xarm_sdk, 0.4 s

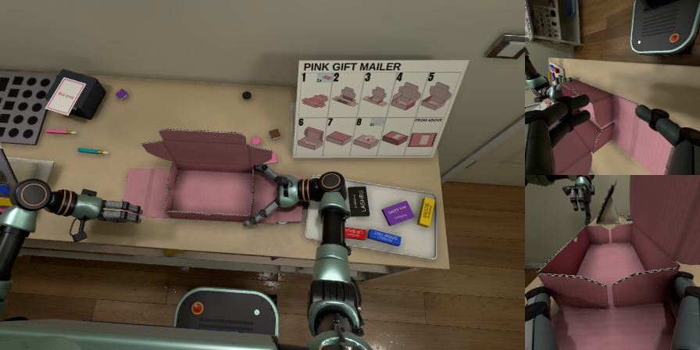R 466 -79 35, -1 95 -31, 100 1 0, 126, tips 0 -86 139, 12 77 143, -12 78 143. L 361 214 86, 0 -71 -70, 0 70 -71, 59, tips 0 39 137, 12 -38 138, -12 -37 138. Base. Camera 165 -139 1004, 34 2 -94, 7 -100 0
right.set_servo_cartesian([465.5, -79.2, 35.5, 179.3, -72.1, 91.1])
right.set_gripper_position(850)
right.move_thumb(0.0, -86.0, 138.5)
right.move_index(11.5, 77.5, 142.8)
right.move_middle(-11.5, 77.8, 143.0)
left.set_servo_cartesian([360.6, 213.7, 86.1, -134.8, 0.2, 179.9])
left.set_gripper_position(400)
left.move_thumb(0.0, 38.9, 137.4)
left.move_index(11.5, -37.8, 138.5)
left.move_middle(-11.5, -37.3, 138.5)
base.move(0.0, 0.0, 0.0)

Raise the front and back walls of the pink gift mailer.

right.set_servo_cartesian([469.3, -79.1, 39.1, 197.3, -71.0, 74.0])
right.move_thumb(0.0, -70.1, 144.8)
right.move_index(11.5, 64.5, 147.5)
right.move_middle(-11.5, 66.4, 147.0)
left.set_servo_cartesian([356.5, 214.0, 66.5, -135.1, 0.1, 180.2])
left.set_gripper_position(402)
left.move_thumb(0.0, 38.6, 137.5)
left.move_index(11.5, -37.7, 138.1)
left.move_middle(-11.5, -36.8, 137.9)
base.move(0.0, 0.1, 0.0)
